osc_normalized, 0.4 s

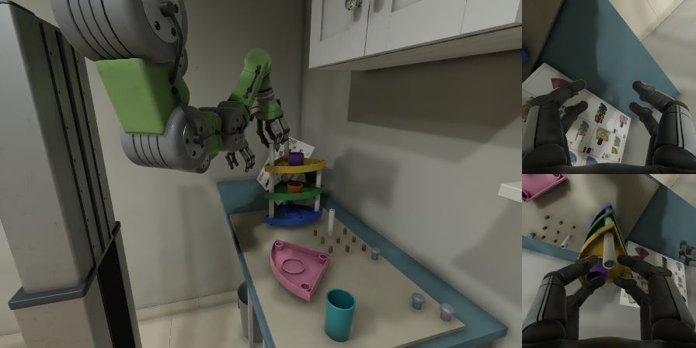R 425 243 321, 28 13 -95, -42 91 0, 25, tips 18 -21 146, 18 20 146, -18 14 145, -18 -14 145. L 357 527 168, 16 14 -98, -66 75 0, 66, tips 18 41 147, 18 -41 147, -18 -41 147, -18 41 147. Base. Camera 147 -586 478, 25 92 -29, 96 -26 0

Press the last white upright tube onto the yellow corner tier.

[0.128, -0.179, 0.171, 0.028, -0.074, -0.031, 0.54, 0.000, 0.009, 0.002, 0.000, 0.000, 0.000, 0.000, 0.012, 0.003, 0.000, -0.009, 0.002, 0.000, 0.000, 0.000, 0.000, 0.000, 0.000, -0.05, 0.000, 0.000, 0.000, 0.000, 0.000, 0.000, 0.000, 0.000, 0.000, 0.000, 0.000, 0.000, 0.000, 0.000, 0.000]
